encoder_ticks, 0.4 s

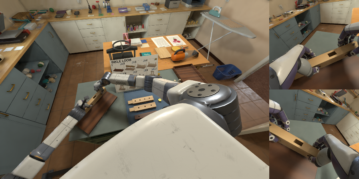R joints 45 21 -62 65 49 -42 15, 640 -67 929, -8 15 -99, 91 42 -1, 24, tips 15 25 124, 21 65 125, 4 65 125, -12 64 121, -27 64 109. L joints 38 27 -72 87 5 -53 104, 587 57 927, 17 -41 -90, -93 -36 -1, 24, tips 15 -26 125, 21 -65 125, 4 -65 125, -12 -64 121, -28 -63 110. Torso joints 909. Base. Camera 107 -43 1609, 45 -34 -83, -61 -79 0
2564,2284,1348,2783,2610,1565,2220,24,15,25,124,21,65,125,4,65,125,-12,64,121,-27,64,109,2484,2357,1228,3033,2107,1445,3230,24,15,-26,125,21,-65,125,4,-65,125,-12,-64,121,-28,-63,110,909,0,0,2048

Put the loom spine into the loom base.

2558,2275,1346,2762,2609,1581,2212,9,18,56,113,20,49,120,4,57,122,-12,61,121,-28,62,109,2482,2349,1218,3011,2095,1459,3246,9,16,-57,113,20,-49,120,5,-56,122,-12,-59,120,-27,-60,109,910,0,0,2048
